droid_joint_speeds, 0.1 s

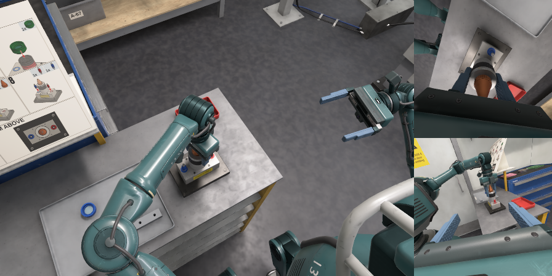R joints 6 44 27 117 -53 83 -44, 366 -256 214, 23 97 -10, 97 -23 -2, 110. L joints 106 24 -100 86 -75 88 165, 494 84 117, 0 0 -100, 97 25 0, 52. Torso joints 339. Base. Camera 190 246 845, 40 -25 -88, -50 -87 2

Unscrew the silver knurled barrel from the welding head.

[0.00, 0.00, 0.00, -0.01, 0.00, 0.00, 0.00, 0.00, -0.05, 0.00, 0.06, -0.01, -0.04, 0.04, -0.78, 0.44, 0.000, 0.000, 0.000, 0.00]
